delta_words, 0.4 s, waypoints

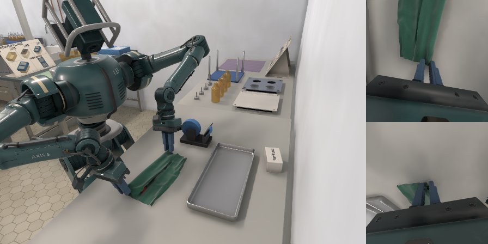R -212 533 550, 27 95 12, -85 18 51, 12. L -81 534 772, 2 95 -30, -85 17 50, 13. Base. Camera 1440, -2 48 88, 100 5 0

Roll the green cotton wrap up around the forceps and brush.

R left 7 near 13 tipaway 5 ccw 1 tipright 1 open 7 L right 4 up 1 away 12 tipaway 1 tipleft 2 open 6
